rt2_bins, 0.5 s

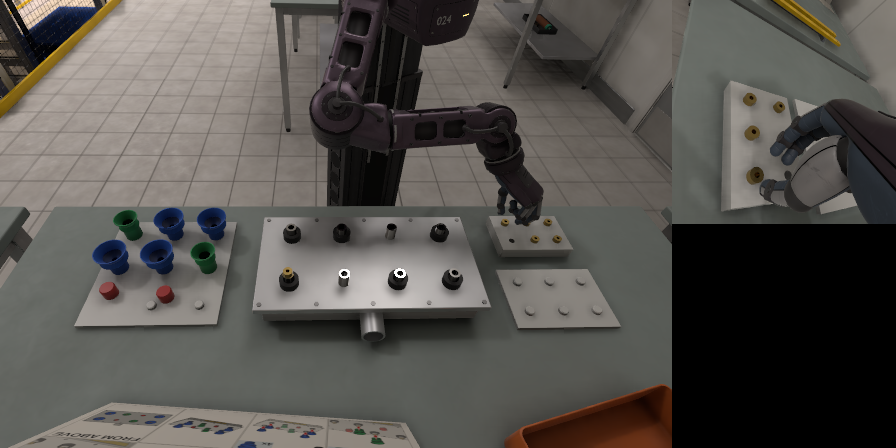R 465 -91 60, 0 1 -100, 91 42 0, 22, tips 13 22 105, 20 56 105, 5 57 105, -8 34 55, -18 33 50. Base. Camera 706 -670 583, -56 38 -74, 53 85 3

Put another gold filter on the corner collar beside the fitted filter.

0 126 131 116 128 128 128 187 128 128 128 128 128 128 128 128 128 128 128 128 128 128 128 128 128 128
